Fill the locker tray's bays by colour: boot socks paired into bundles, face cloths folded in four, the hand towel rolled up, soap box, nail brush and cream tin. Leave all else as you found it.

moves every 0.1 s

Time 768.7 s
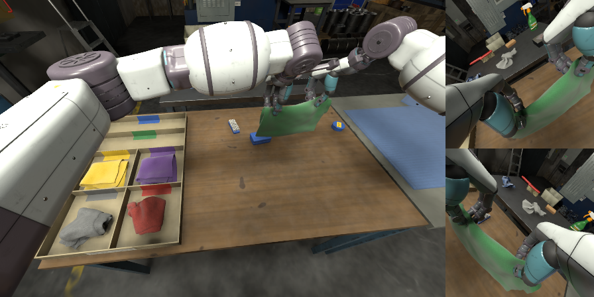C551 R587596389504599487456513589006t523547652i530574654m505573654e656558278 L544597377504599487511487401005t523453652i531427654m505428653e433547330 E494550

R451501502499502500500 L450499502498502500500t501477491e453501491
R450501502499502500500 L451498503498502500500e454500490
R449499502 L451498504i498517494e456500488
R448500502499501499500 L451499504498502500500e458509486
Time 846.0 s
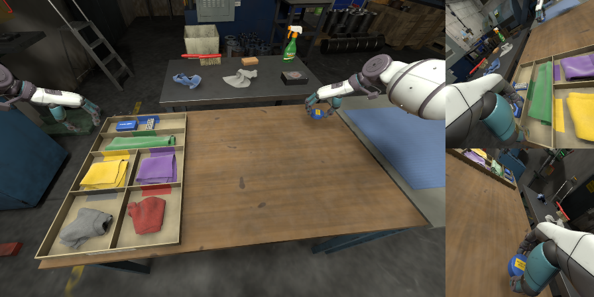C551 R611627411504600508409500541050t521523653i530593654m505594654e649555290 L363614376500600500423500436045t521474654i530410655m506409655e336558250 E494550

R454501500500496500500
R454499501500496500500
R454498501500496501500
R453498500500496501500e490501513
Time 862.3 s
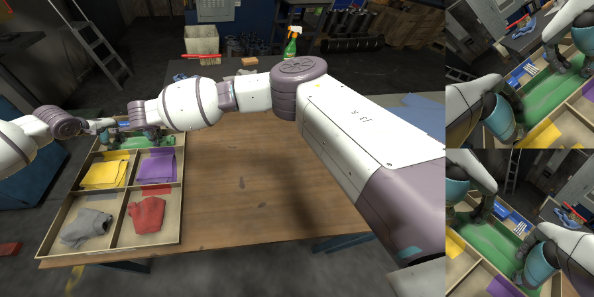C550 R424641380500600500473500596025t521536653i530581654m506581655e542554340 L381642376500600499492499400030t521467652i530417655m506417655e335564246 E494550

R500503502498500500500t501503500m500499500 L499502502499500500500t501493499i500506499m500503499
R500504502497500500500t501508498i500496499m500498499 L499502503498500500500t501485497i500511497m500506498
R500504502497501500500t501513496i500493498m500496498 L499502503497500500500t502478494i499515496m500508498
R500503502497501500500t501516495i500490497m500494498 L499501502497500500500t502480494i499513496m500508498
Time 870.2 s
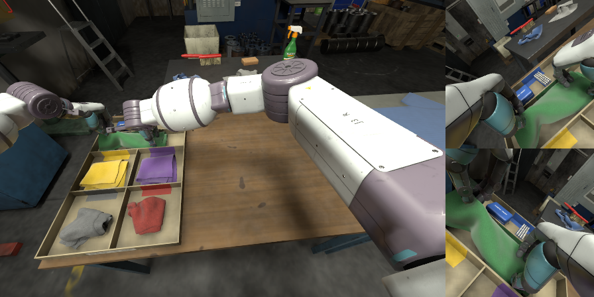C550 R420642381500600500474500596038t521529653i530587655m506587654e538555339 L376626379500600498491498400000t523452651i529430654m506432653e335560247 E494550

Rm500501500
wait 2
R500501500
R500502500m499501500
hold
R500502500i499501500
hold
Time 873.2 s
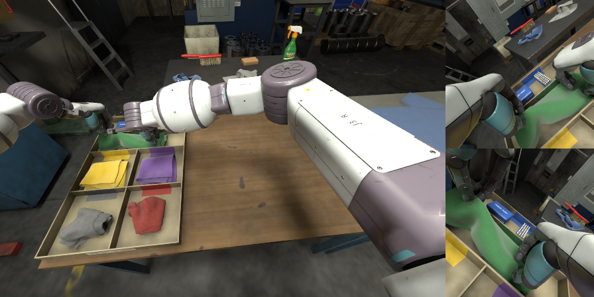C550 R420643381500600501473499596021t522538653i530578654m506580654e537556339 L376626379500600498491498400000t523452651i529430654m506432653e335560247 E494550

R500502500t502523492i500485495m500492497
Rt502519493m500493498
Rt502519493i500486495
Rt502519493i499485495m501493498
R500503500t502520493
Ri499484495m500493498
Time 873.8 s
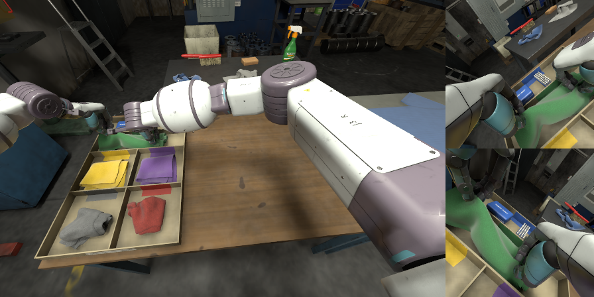C550 R420643382500600501474499596007t522547651i529574654m506576653e537556339 L376626379500600498491498400000t523452651i529430654m506432653e335560247 E494550

R500502500t502521492m500492497
Ri500484494
Ri500483494m501492497
hold
Rt502522492
Rm500492497
hold
Rm500491497
Rt502523491i500483493
hold
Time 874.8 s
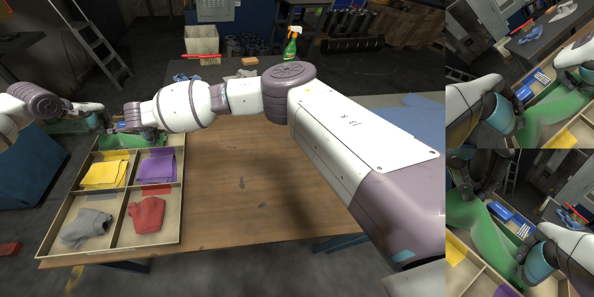C550 R420643382500600501473499596006t522547652i530573654m506574654e537556339 L376626379500600498491498400000t523452651i529430654m506432653e335560247 E494550

R501500500i500482493
R501497500 L501500500
R502492501t502523491 L502500501501500500500
R502487502 L503499501
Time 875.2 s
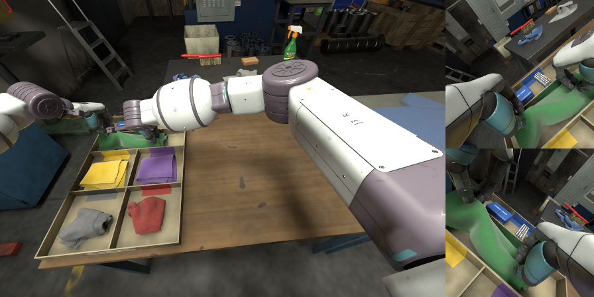C551 R420641382500600500473500596006t522547652i531573654m506574654e538556339 L376626379500600499491499400000t523451651i529430654m506432653e335560247 E494550

R502483502m501491496 L504497500
R502481502e504487502 L504496500
R502480502e504486502 L503495500501500501500
R502479503e504486502 L503495501
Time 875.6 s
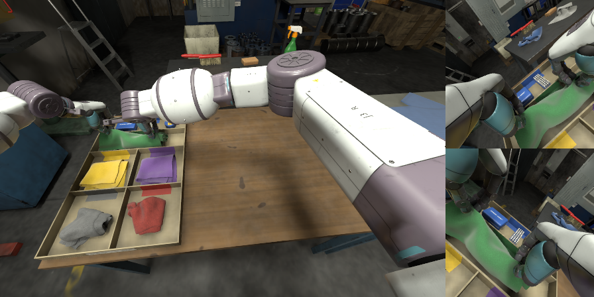C551 R421634383500600500474500596006t522547652i531573654m506574654e540551340 L378624380499600500491500400000t523451651i529430654m506432653e335559247 E494550

R502480502e505488501 L503495501
R503479503e505488501 L504494501501500500500
R503477502501500500500e505487501 L504491501
R503477501e505487502 L504489500501500500500
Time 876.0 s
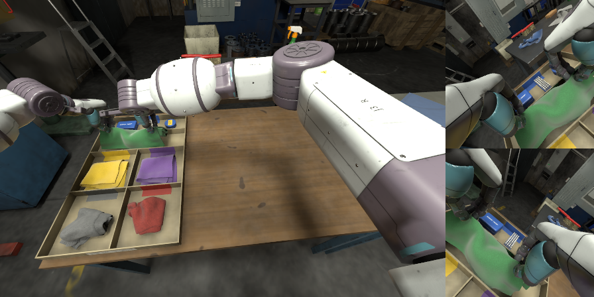C551 R422625383500600501474499596006t522547652i531573654m506574654e541547340 L379622380499600501492501400000t523451651i529430654m506432653e335559247 E494550

R503475501501500500500e506485502 L503485501502500500500
R503474502501500500500e506485501 L503482501
R503472503502500500500e506484501 L502477502
R504472503e506484501 L503474502501500500500
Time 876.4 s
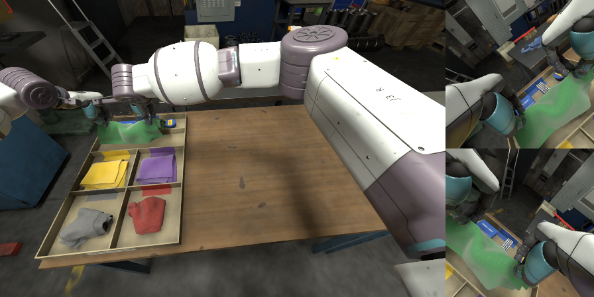C550 R423614384500600503474497596006t522547652i531573654m506574654e544540341 L380613381499600503492503400000t523451651i529430654m506432653e334557247 E494550

R504473502501500500500e506485500 L504474502502500500500
R503470503e506483500 L504471503
R503474503501500500500e504485500 L503476502
R503485501501500500500e504492500 L502485501500500500500
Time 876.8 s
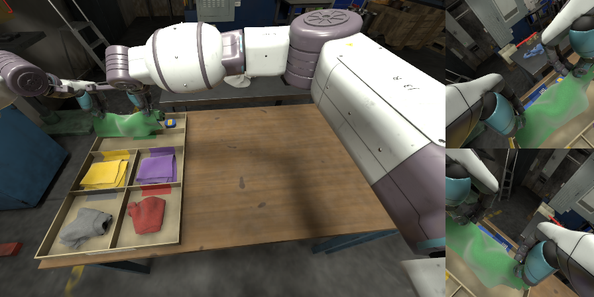C550 R425604385500600504474496596006t522547652i531573654m506574654e546534341 L382603382499600504492504400000t523451651i529430654m506432653e334555248 E494550

R500490502 L500489502
R500496501
hold
hold
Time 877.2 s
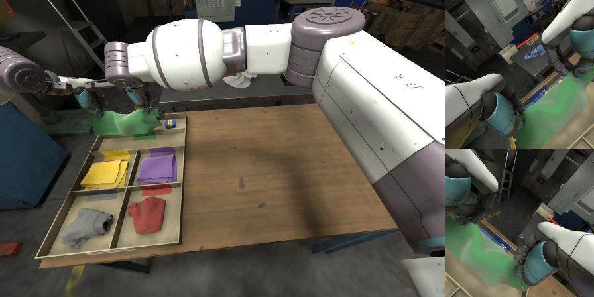C551 R425602386499600505474495596006t522547652i531573654m506574654e547533341 L382602382499600505492505400000t523451651i529430654m506432653e334554248 E494550

hold
hold
hold
hold
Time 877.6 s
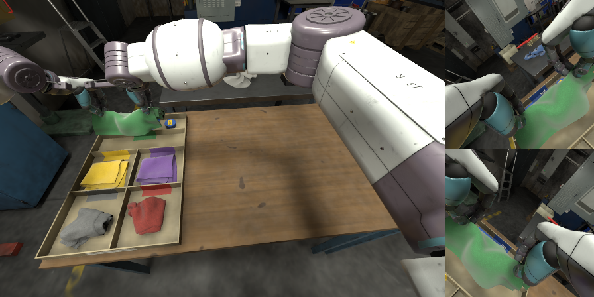C551 R425602386499600505474495596006t522547652i531573654m506574654e546533341 L382602382499600505492505400000t523451651i529430654m506432653e334554248 E494550

hold
hold
hold
hold
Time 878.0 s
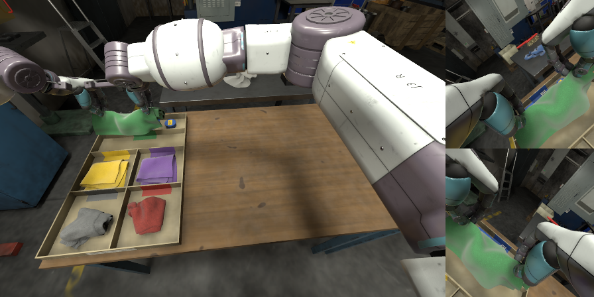C551 R425602386499600505474495596006t522547652i531573654m506574654e547533341 L382602382499600505492505400000t523451651i529430654m506432653e334554248 E494550

hold
hold
hold
hold
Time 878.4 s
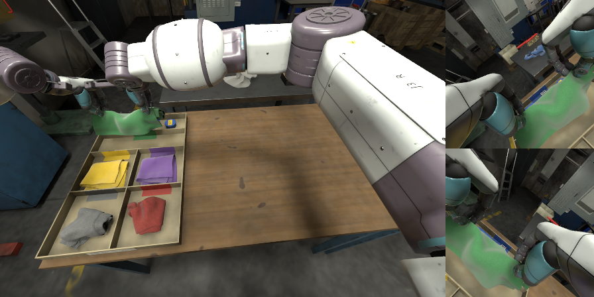C551 R425602386499600505474495596006t522547652i531573654m506574654e546533341 L382602382499600505492505400000t523451651i529430654m506432653e334554248 E494550

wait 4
R509499500 L509499500
R521498500 L520498499
R535496500e534495500 L534496499
R544496499e543494499 L544496500
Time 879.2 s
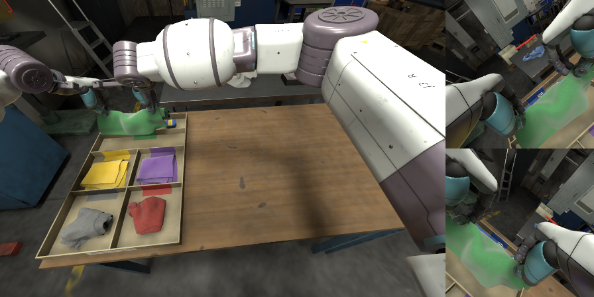C551 R432602386500600505474495596006t522547652i531573654m506574654e554533341 L389602382499600505492505400000t523451651i529430654m506432653e336555250 E494550

R549496499e548494497 L550496499
R550499498e549497496 L550498498
R549498498e548496493 L549496497501500500500e510505522
R548501497e547498491 L549498496e511505523
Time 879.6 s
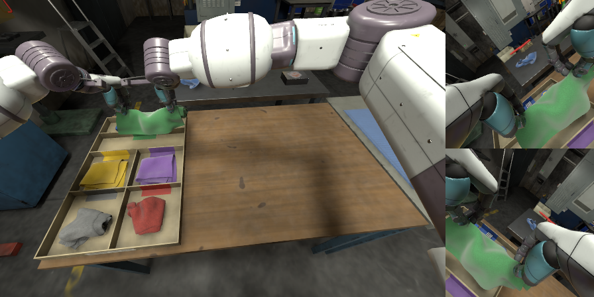C551 R452600384499600506474494596006t522547652i531573654m506574654e573530339 L408600380499600505492505400000t523451651i529430654m506432653e339558258 E494550

R549499500e546498489 L548496497e513504524
R550503501e546500488 L549502498e515508528
R550503502e546501486 L550503500
R548503502500499500500e545501484 L550503501
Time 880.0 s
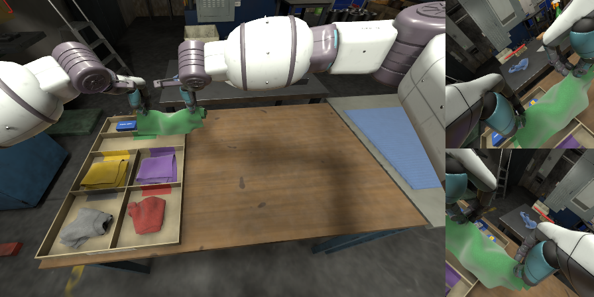C550 R472601385499600506474494596006t522547652i531573654m506574654e592530334 L428600380499600506492506400000t523451651i529430654m506432653e345560269 E494550

R547503501e543500483 L550502500
R546504499e541501482 L549505499
R548504499e541502480 L548506500
R550502500e541501477 L547504502
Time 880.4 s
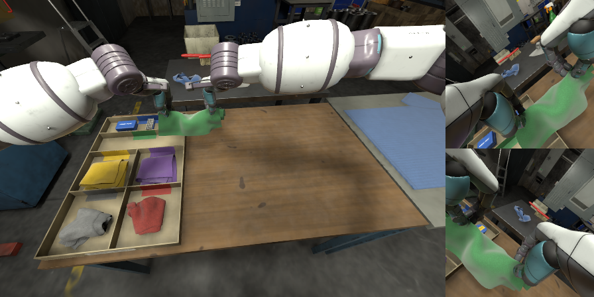C551 R491602384499600506473494596006t522547652i531573654m506574654e610530326 L448601380499600506492506401000t523451651i529430654m506432653e354564281 E494550

R551507499e542503475 L548508500
R550506499e540503473 L549507499
R548508498e538504473 L549508497
R547506496e535503472 L548505497
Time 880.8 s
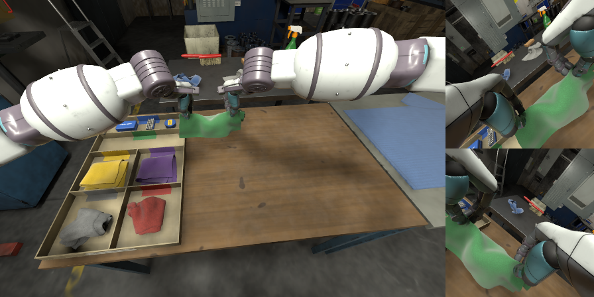C551 R511605384499600506473494596006t522547652i531573654m506574654e626532316 L467604380499600506492506400000t523451651i529430654m506432653e365568293 E494550

R547509493e535506470 L548510493
R547506493e534504468 L548508493
R548509491e532505467 L547511492
R547512491e532506466 L546513493
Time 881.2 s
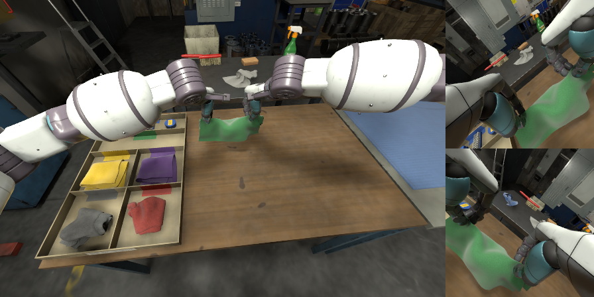C550 R530609381499600506473494596006t522547652i531573654m506574654e640534303 L487608377499600505492505400000t523451651i529430654m506432653e379572303 E494550

R546512492e530506465 L546511493
R545516492e527507466 L546513491
R537512493 L538511493
R527509495 L526510494
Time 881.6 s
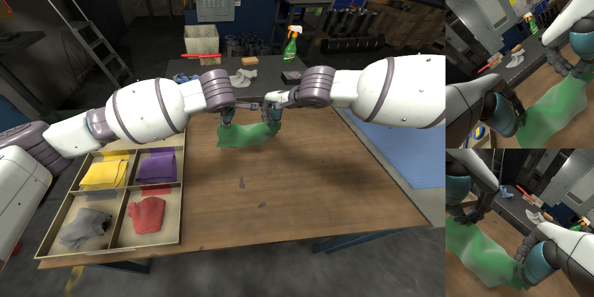C551 R547613378499600506473494596006t522547652i531573654m506574654e651536289 L504613373499600505492505400000t523451651i529430654m506432653e392576310 E494550

R513504498 L512505497
R504501500
hold
hold
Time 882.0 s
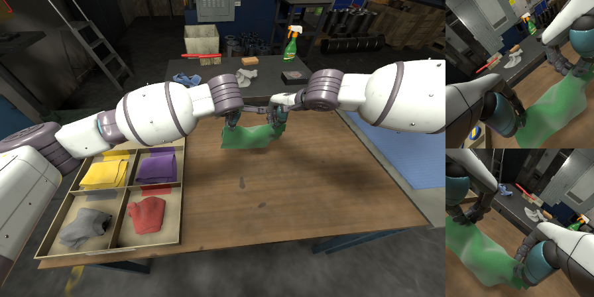C551 R551614377499600506473494596006t522547652i531573654m506574654e654537286 L508614373499600506492506400000t523451651i529430654m506432653e395578311 E494550

hold
hold
hold
L500500500
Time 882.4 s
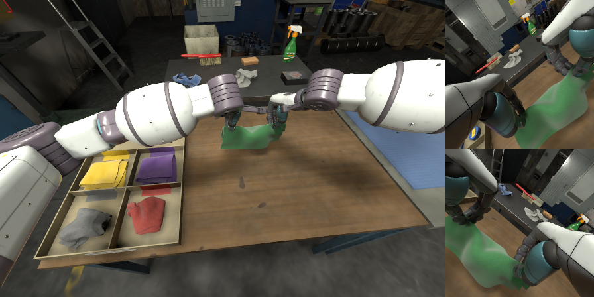C551 R551614377499600506473494596006t522547652i531573654m506574654e653537286 L508614373499600506492506400000t523451651i529430654m506432653e395578311 E494550

hold
hold
hold
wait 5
R499505499 L500505500499500500500
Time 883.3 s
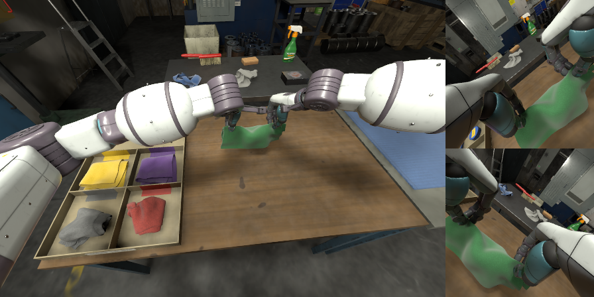C551 R551614377499600506473494596006t522547652i531573654m506574654e653537286 L508614373499600506492506400000t523451651i529430654m506432653e395578311 E494550

R499512499499500499500 L500512499
R499519499498500499500 L500520500498500499500
R499522500497501500500 L500523501498500499500e501508495
R500523500497501500500 L500523501497500500500e501507496
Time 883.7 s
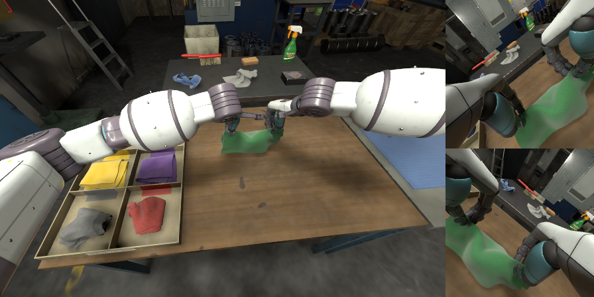C551 R550622377500600503474497596005t522547652i531573654m506574654e652539288 L508622373500600503492503400000t523451651i529430654m506432653e395582310 E494550

R501521501497500500500 L500521499497500500500e501507496
R501521501497500499500 L499520501497500499500e500509497
R501517504497500500500 L498517504498499499500e500506497
R500517507497500500500 L497516508497500499500
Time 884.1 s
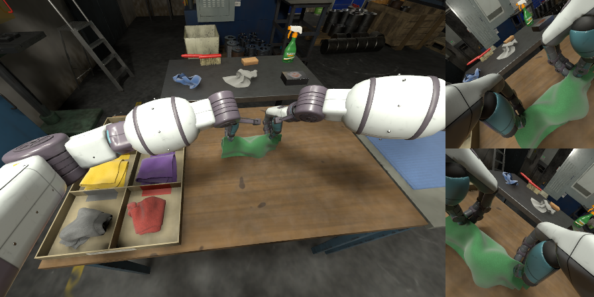C550 R551630378500600498474502596005t522547652i531573654m506574654e650541291 L507630373500600499492499400000t523451651i529430654m506432653e396584309 E494550

R499515512497500500500 L498515511497500499500
R499515515497500499500 L498515515497500500500
R498512517497500499500 L499514517497500500500
R498510517497500500500 L498510518497500500500
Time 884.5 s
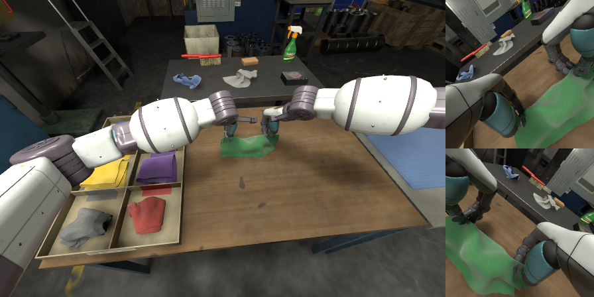C551 R550636384501600494473507596005t522547652i531573654m506573654e646543296 L507636379500600493492493401000t523452651i529430654m506432653e398586309 E494550

R497509517498500500500 L499508517498500499500
R498509517498500500500e489499513 L499507517498500499500
R498509517498500500500 L498507517
R498508518498500500500 L497507518498500500500
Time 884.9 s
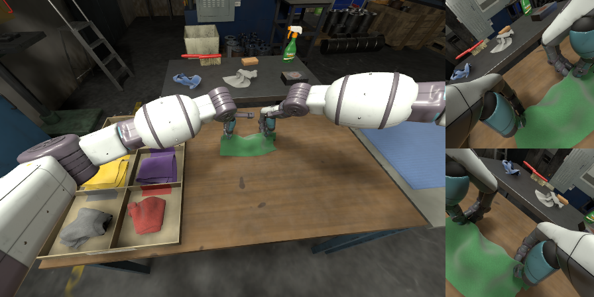C550 R549640390501599490474510596005t522547652i531573654m506573654e641543302 L506639386501600490492491401000t523452651i529430654m506432653e400586310 E494550

R497507518498500500500 L497506520e506496505
R498506518 L498507520498500500500e507496506
R498505518499500500500 L499506519498500499500e508497505
R499506518499500499500 L498506517
